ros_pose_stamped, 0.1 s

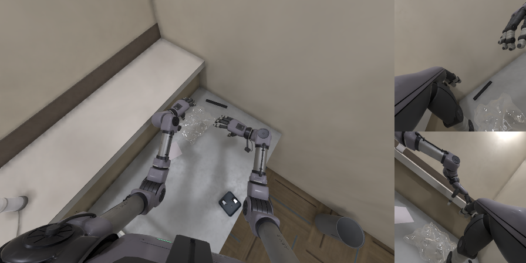R 530 -73 235, 17 53 -83, 27 78 56, 96, tips 15 -12 123, 26 105 124, 5 106 125, -16 106 122, -40 102 103. L 603 148 249, 36 -18 -91, -82 41 -41, 96, tips 15 12 123, 26 -105 124, 5 -106 125, -16 -106 122, -40 -102 103. Base. Camera 214 12 957, 35 8 -93, 21 -98 0
right_pose: {position: {x: 0.5301, y: -0.0727, z: 0.2345}, orientation: {x: 0.155, y: 0.943, z: 0.290, w: 0.045}}
right_gripper: {position: 0.0960}
right_thumb: {thumb_x: 0.0150, thumb_y: -0.0120, thumb_z: 0.1231}
right_index: {index_x: 0.0259, index_y: 0.1054, index_z: 0.1244}
right_middle: {middle_x: 0.0050, middle_y: 0.1062, middle_z: 0.1253}
right_ring: {ring_x: -0.0161, ring_y: 0.1062, ring_z: 0.1217}
right_little: {little_x: -0.0397, little_y: 0.1020, little_z: 0.1032}
left_pose: {position: {x: 0.6030, y: 0.1485, z: 0.2495}, orientation: {x: -0.515, y: 0.831, z: -0.175, w: 0.110}}
left_gripper: {position: 0.0960}
left_thumb: {thumb_x: 0.0150, thumb_y: 0.0120, thumb_z: 0.1231}
left_index: {index_x: 0.0259, index_y: -0.1054, index_z: 0.1244}
left_middle: {middle_x: 0.0050, middle_y: -0.1062, middle_z: 0.1253}
left_ring: {ring_x: -0.0161, ring_y: -0.1064, ring_z: 0.1217}
left_little: {little_x: -0.0397, little_y: -0.1020, little_z: 0.1032}
base: {forward: 0.0000, left: 0.0000, turn_left: 0.000}

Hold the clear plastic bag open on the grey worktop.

right_pose: {position: {x: 0.5309, y: -0.0731, z: 0.2348}, orientation: {x: 0.154, y: 0.944, z: 0.289, w: 0.045}}
right_thumb: {thumb_x: 0.0150, thumb_y: -0.0119, thumb_z: 0.1231}
left_pose: {position: {x: 0.6036, y: 0.1480, z: 0.2500}, orientation: {x: -0.515, y: 0.831, z: -0.177, w: 0.110}}
base: {forward: 0.0042, left: 0.0363, turn_left: -0.101}
